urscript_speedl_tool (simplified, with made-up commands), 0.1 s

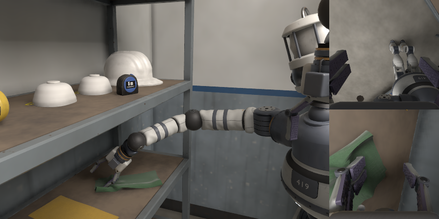R -261 516 977, -66 72 18, -70 -69 20, 72. L 269 175 417, 0 100 0, -39 0 92, 120. Camera 1309, 0 23 97, 100 0 0

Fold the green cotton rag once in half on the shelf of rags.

right: speedl(in_tool([-0.026, 0.013, 0.008, -0.01, -0.39, 0.47]), a=5)
right: rq_move(102)
left: speedl(in_tool([0.000, 0.000, 0.000, 0.00, 0.00, 0.00]), a=5)
left: rq_move(0)
